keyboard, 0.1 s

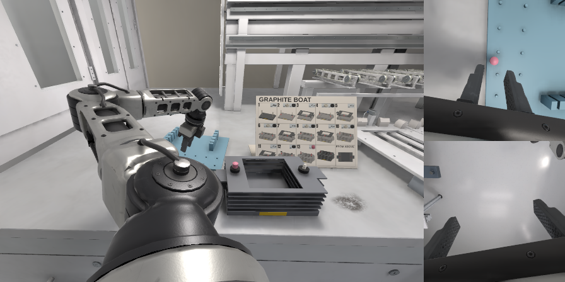R 243 238 -603, 0 100 0, -23 0 97, 110. L -101 334 589, -31 93 20, 37 -7 93, 31. Base. Head 77 28. Camera 1261, 0 47 88, 100 0 0

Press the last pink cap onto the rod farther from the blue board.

L> a4 f10 w4 e4 j2
